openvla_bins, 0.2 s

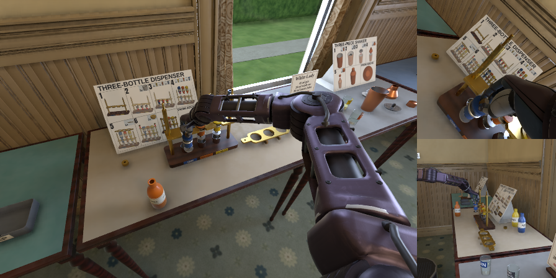R -78 -18 687, -6 70 72, -56 -61 55, 5, tips 14 35 104, 19 55 107, 3 51 105, -8 34 56, -18 33 50. Base. Head -23 43. Camera 615, 0 -73 -68

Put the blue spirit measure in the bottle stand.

127 127 130 128 128 128 0 128 128 128 128 128 128 128 128 128 128 128 128 128 128 128 128 128 128 128 128
